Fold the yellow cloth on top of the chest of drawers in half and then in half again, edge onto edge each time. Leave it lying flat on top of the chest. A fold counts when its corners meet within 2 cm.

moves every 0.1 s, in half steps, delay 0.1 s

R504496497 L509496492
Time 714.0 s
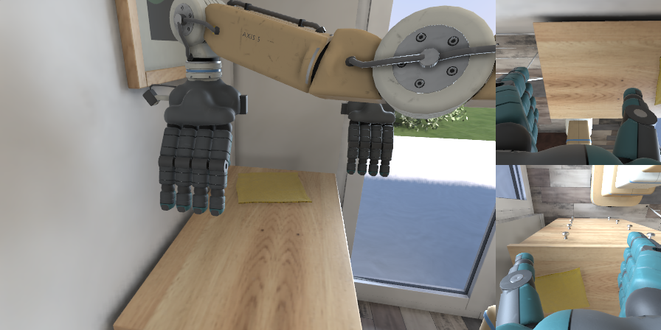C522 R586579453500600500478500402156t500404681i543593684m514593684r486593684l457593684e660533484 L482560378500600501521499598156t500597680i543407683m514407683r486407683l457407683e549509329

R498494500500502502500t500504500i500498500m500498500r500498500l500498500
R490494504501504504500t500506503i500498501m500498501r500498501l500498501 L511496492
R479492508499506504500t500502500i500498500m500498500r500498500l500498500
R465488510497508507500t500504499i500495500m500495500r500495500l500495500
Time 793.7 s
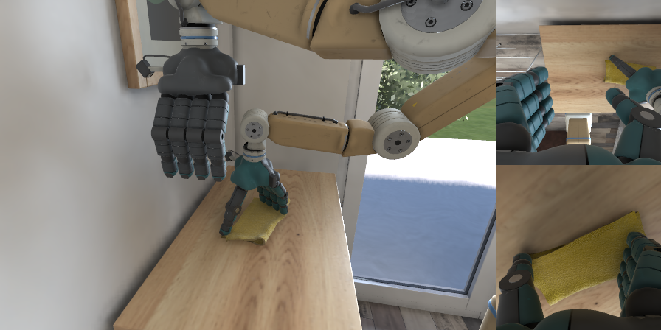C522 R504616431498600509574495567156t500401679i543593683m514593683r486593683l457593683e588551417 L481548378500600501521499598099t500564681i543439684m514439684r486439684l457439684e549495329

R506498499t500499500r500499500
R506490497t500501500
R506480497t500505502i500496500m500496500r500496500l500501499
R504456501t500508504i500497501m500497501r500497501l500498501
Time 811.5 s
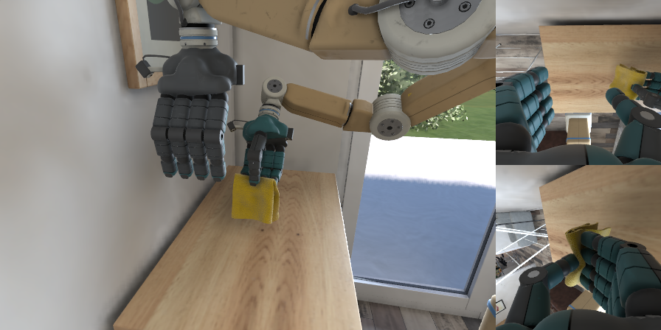C522 R506586425479575437524566571000t500488678i543514682m514514682r486514683l457514682e599547445 L480548378500600501521499598099t500564681i543439684m514439684r486439684l457439684e549496329

hold
hold
hold
hold
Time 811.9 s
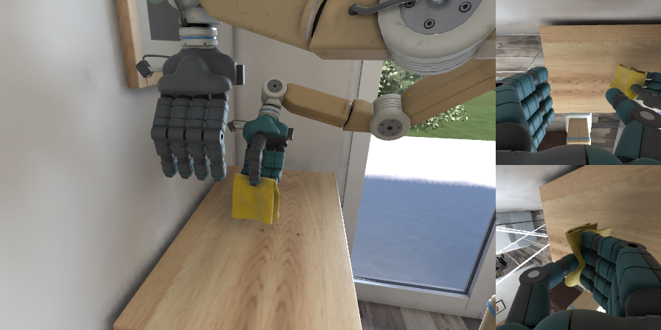C522 R506586425479575437524566571000t500488678i543514682m514514682r486514683l457514682e599547445 L481548378500600501521499598099t500564681i543439684m514439684r486439684l457439684e549496329

hold
hold
hold
hold
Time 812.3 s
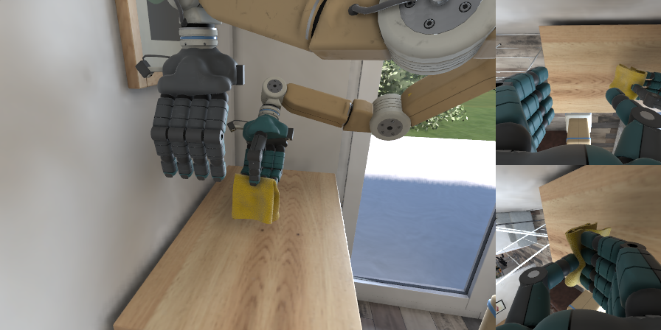C522 R506586425479575437524566571000t500488678i543514682m514514682r486514683l457514682e599547445 L481548378500600501521499598099t500564681i543439684m514439684r486439684l457439684e549496329

hold
hold
hold
hold
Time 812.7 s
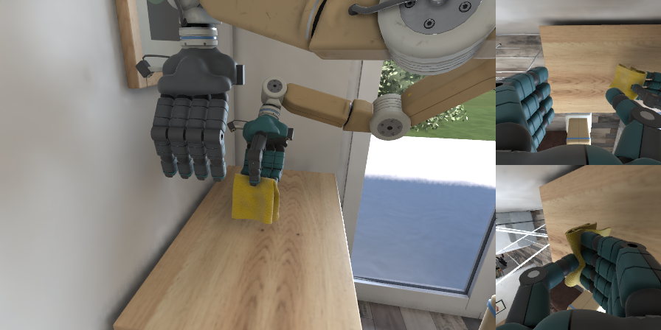C522 R506586425479575437524566571000t500488678i543514682m514514682r486514683l457514682e599547445 L481548378500600501521499598099t500564681i543439684m514439684r486439684l457439684e549496329

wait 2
R505504505494500503500
R507512517487500504500
R512522534481500505500
R516526546481502507500
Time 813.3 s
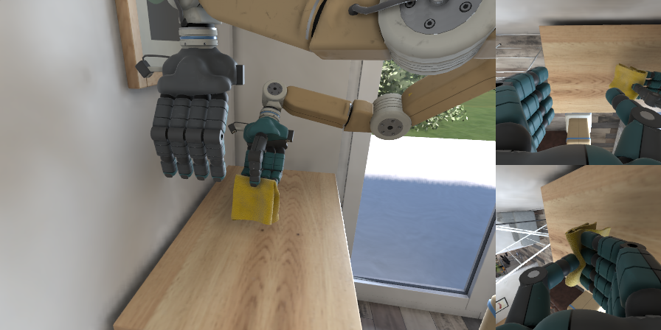C522 R506588426479572434523570568000t500488678i543514682m514514682r486514682l457514682e600547447 L480548378500600501521499598099t500564681i543439684m514439684r486439684l457439684e549496329

R521532549487502504500
R525532550r500493498
R523524549m500493498
R523520553i500493498
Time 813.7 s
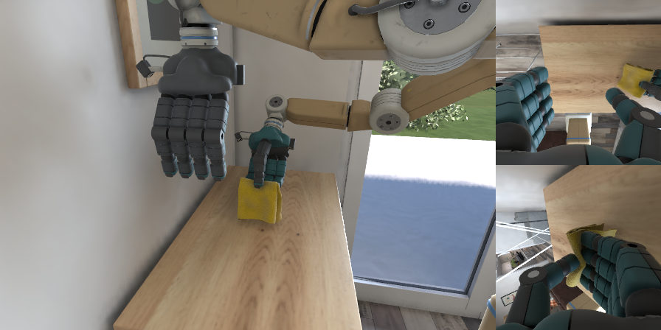C522 R510595437476564427521577560000t500488678i543514682m514514682r486514682l457514682e601544451 L481548378500600501521499598099t500564681i543439684m514439684r486439684l457439684e549496329

R521520551508502499500l500493498
R521526551516502497500t500516493
R522528547521500494500
R523532541521500492500i500493497m500493497r500493497l500493497
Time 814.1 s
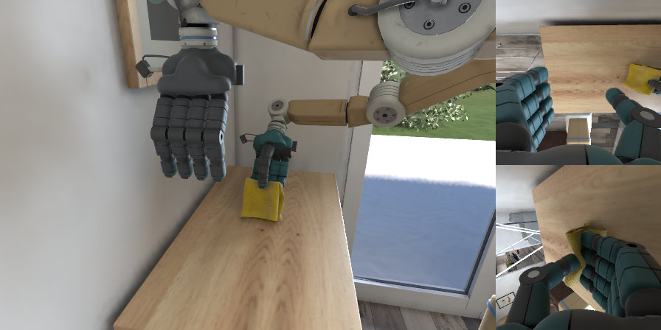C522 R513601450477567430522574564000t500488678i543514683m514514683r486514683l457514683e600539454 L480548378500600501521499598099t500564681i543439684m514439684r486439684l457439684e549496329

R520536535521500492500
R518532531521500494500
R516522520515500495500
R514510510510502498500
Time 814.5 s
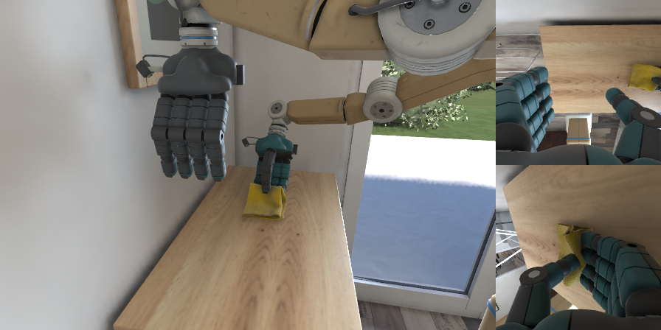C522 R517610459481578440525563574000t500489678i543514683m514514683r486514683l457514683e598537454 L480548378500600501521499598099t500564681i543439684m514439684r486439684l457439684e549496329

R510500500506502499500m500492497r500492497
hold
hold
hold
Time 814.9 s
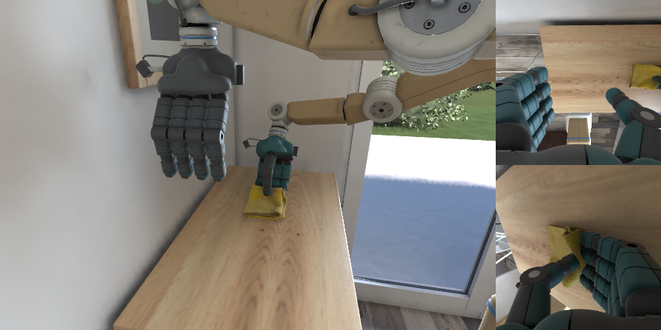C522 R518613462482581444526559576000t500489678i543514683m514514683r486514683l457514683e598537454 L480548378500600501521499598099t500564681i543439684m514439684r486439684l457439684e549496329

hold
hold
R508490490
hold
R508490490
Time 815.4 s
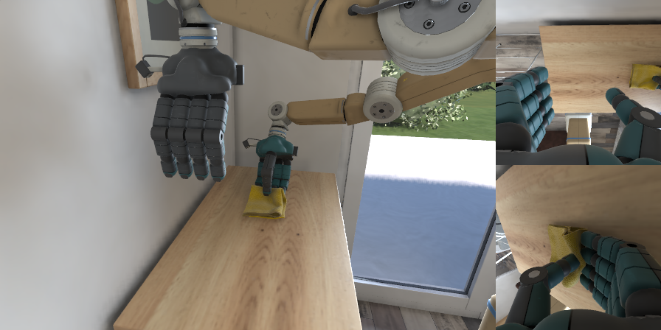C522 R517612462482581444526559576000t500489678i543514683m514514683r486514683l457514683e598537454 L480548378500600501521499598099t500564681i543439684m514439684r486439684l457439684e549496329

hold
R509492492
hold
hold
hold
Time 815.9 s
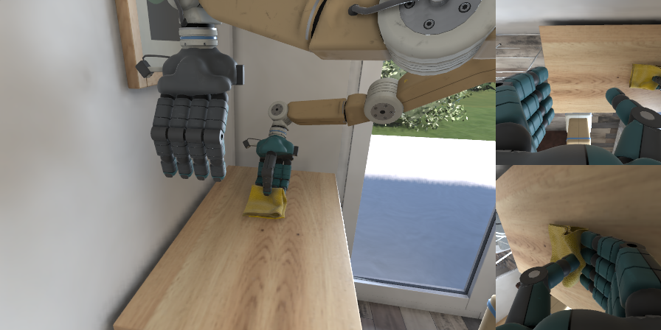C522 R518612461482581444526559576000t500489678i543514683m514514683r486514683l457514683e599538454 L480548378500600501521499598099t500564681i543439684m514439684r486439684l457439684e549496329

R507492495t500514493m500493497r500493497
Rt500507497i500496498m500496498r500496498l500496498
R510490496t500493501i500504500m500504500r500504500l500504500
R510488500t500491503i500503501m500503501r500503501l500503501
R511482504502500502500t500484503i500508501m500508501r500508501l500508501
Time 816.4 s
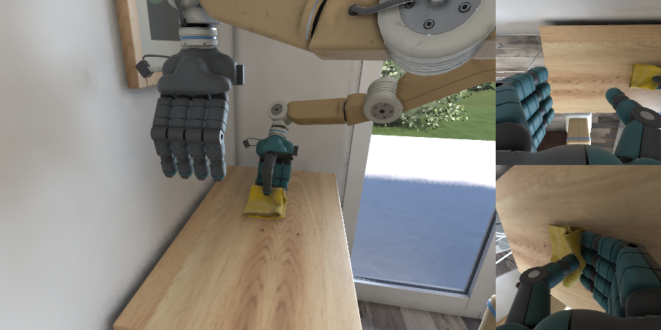C522 R518612462482581444526559576002t500488678i543516683m514516683r486516683l457516683e598537454 L480548378500600501521499598099t500564681i543439684m514439684r486439684l457439684e549496329

R512472508506500501500t500488502i500502500m500504500r500504500l500502500
R518448509511494496500t500489501i500506500m500507500r500507500l500506500
R516418509519486493500t500490500i500508500m500508500r500508500l500508500
R499396518536478488500
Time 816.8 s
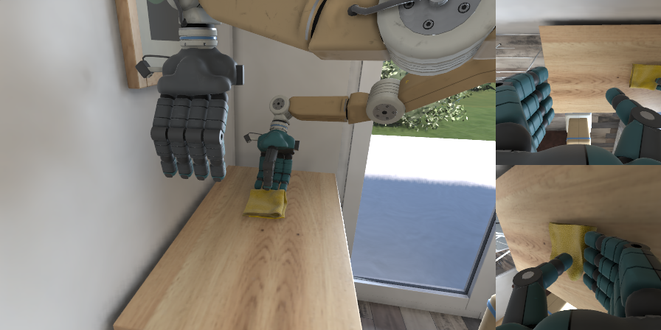C522 R519607465484583447525555579021t500475680i543521683m514521683r486521683l457521683e602538457 L480548378500600501521499598099t500564681i543439684m514439684r486439684l457439684e549496329

R485388529550472483500i500505500m500505500r500505500l500505500
R477404522544478484500
R482432511531488489500
R494464503515494495500
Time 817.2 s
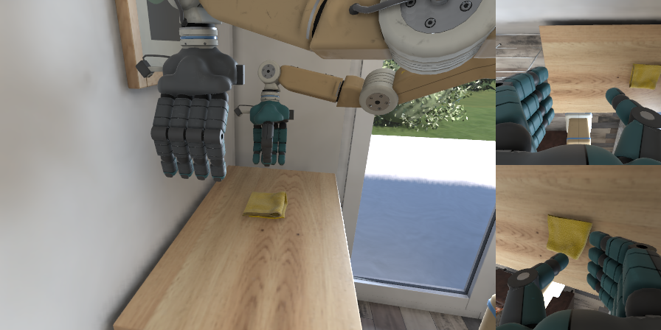C522 R516586471499596473515527595035t500468680i543529684m514529684r486529684l457529684e594530455 L480548378500600501521499598099t500564681i543439684m514439684r486439684l457439684e549496329

hold
hold
hold
hold
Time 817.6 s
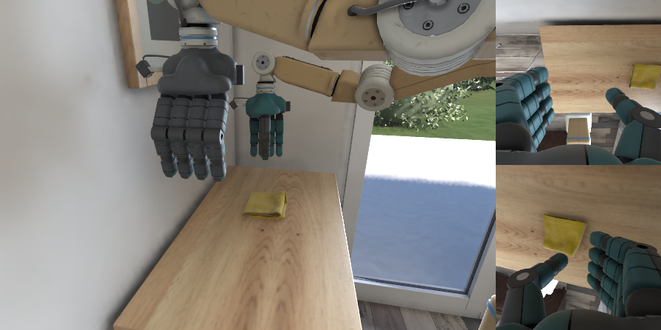C522 R515582472502598480513520597036t500468680i543529684m514529684r486529684l457529684e591528454 L481548378500600501521499598099t500564681i543439684m514439684r486439684l457439684e549496329

hold
R501496494
R501496494
R503496495500500500500
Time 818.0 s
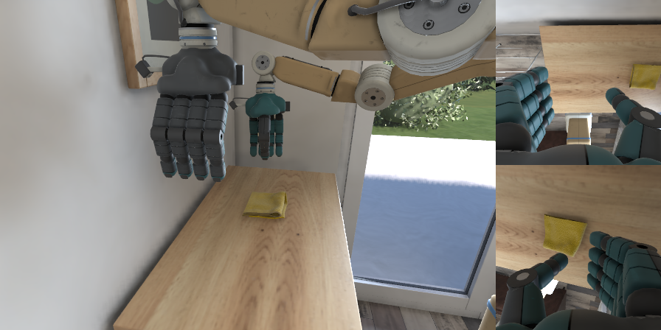C522 R515582472502598479513520597036t500468680i543529684m514529684r486529684l457529684e591528454 L480548378500600501521499598099t500564681i543439684m514439684r486439684l457439684e549496329

L517496491
hold
hold
L514508498506500499500
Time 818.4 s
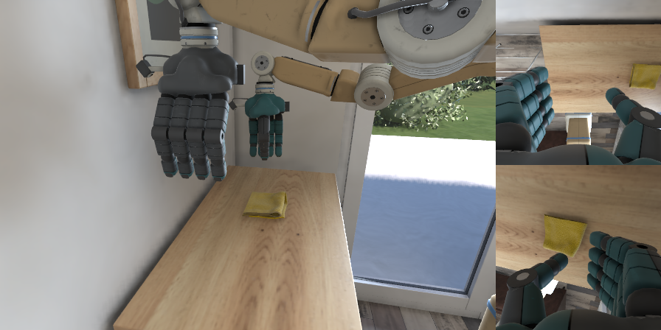C522 R515582472502598479513520597036t500468680i543529684m514529684r486529684l457529684e590528453 L481548378500600501521499598099t500564681i543439684m514439684r486439684l457439684e549497329

L516522509512498498500
R503496495 L521542525519494495500
L525558540529490491500
L529566548535486490500
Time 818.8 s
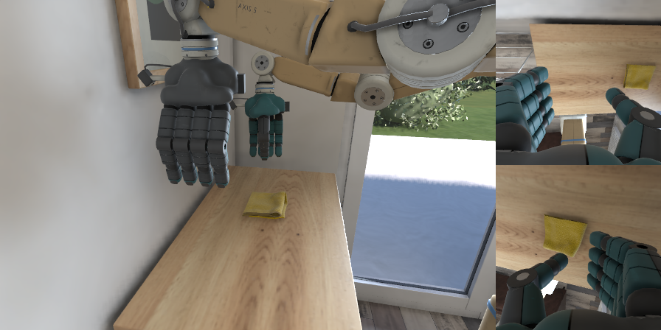C522 R515582472502598479513520597036t500468680i543529684m514529684r486529684l457529684e590528453 L481552381501600507520493598099t500564681i543439684m514439684r486439684l457439684e549500328

L531564551536484488500
L534562555538480483500
L534556557540478483500
L534550555541476481500
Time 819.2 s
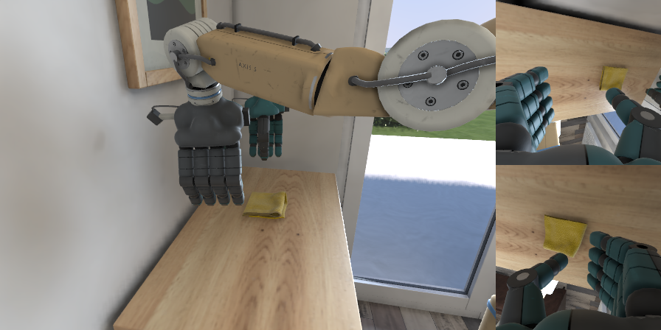C522 R514582472502598479513520597036t500468680i543529684m514529684r486529684l457529684e590528453 L486568395510593534505465594099t500564681i543439684m514439684r486439684l457439684e550512325

L531544549541474479500
L528536544539472479500
L527530540537470477500
L524524534534470476500
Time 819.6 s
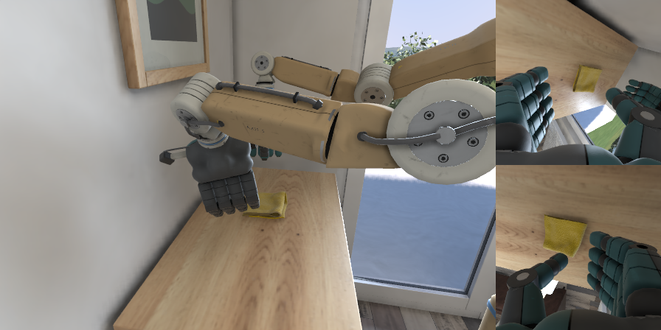C522 R515583472502598479513520597036t500468680i543529684m514529684r486529684l457529684e590528453 L491578408514578561481441579099t500564681i543439684m514439684r486439684l457439684e554525322

L519520529534470476500
L516516522534470474500
L513514516532468472500
L508512511530468473500
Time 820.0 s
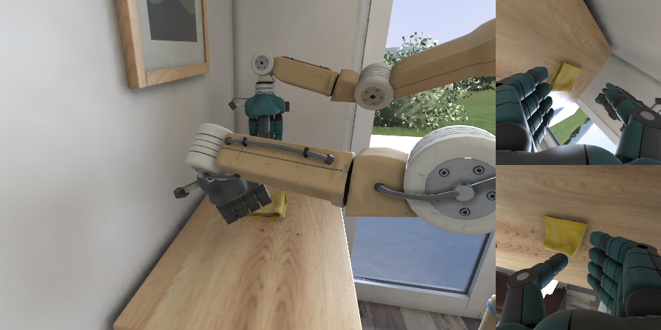C522 R515582472502598479513520597036t500468680i543529684m514529684r486529684l457529684e590528453 L493583416511557581453431555099t500564681i543439684m514439684r486439684l457439684e558536319

L507512507530468473500
L504510499528468473500
L501510494525470471500
L496512490525470471500
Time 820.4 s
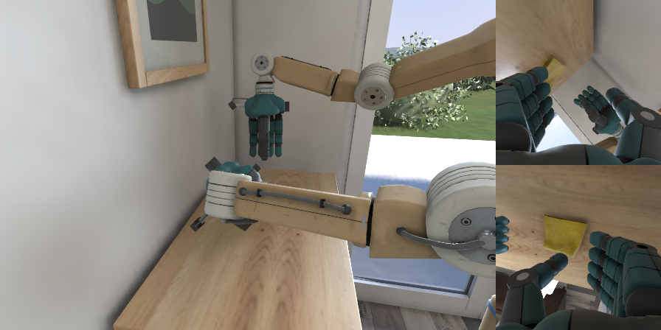C522 R515583472502598479513520597036t500468680i543529684m514529684r486529684l457529684e590528453 L493586418501538593428436527099t500564681i543439684m514439684r486439684l457439684e565546316

L496512487524472474500
L500510486517478479500
L502502487510486488500
L505496493505494495500
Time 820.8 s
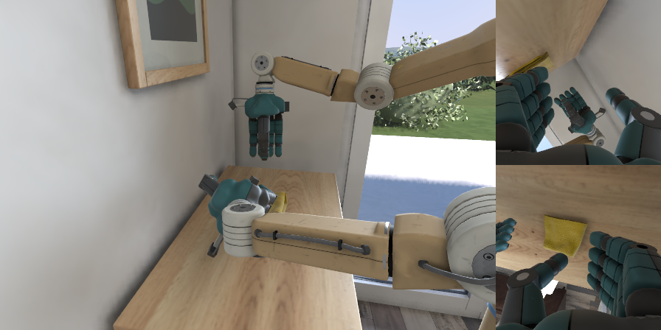C522 R515583472502598479513520597036t500468680i543529684m514529684r486529684l457529684e590527453 L491590417488524596414449501099t500564681i543439684m514439684r486439684l457439684e570553313

hold
hold
hold
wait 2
L509490494
